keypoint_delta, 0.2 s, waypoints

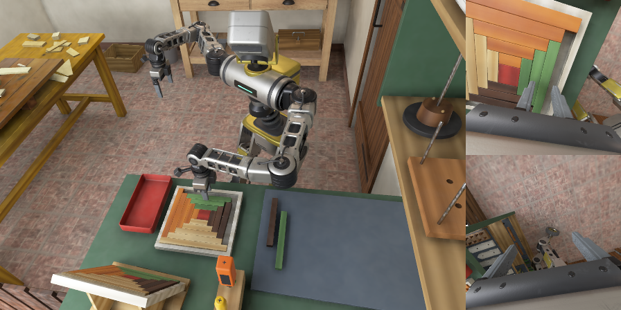R -393 874 1299, 0 100 0, 27 0 96, 110. L -180 985 750, 0 100 0, 17 0 99, 33. Base. Camera 1049, -6 72 69, 100 8 0

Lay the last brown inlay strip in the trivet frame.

R500500500 L518499491494500495507500503
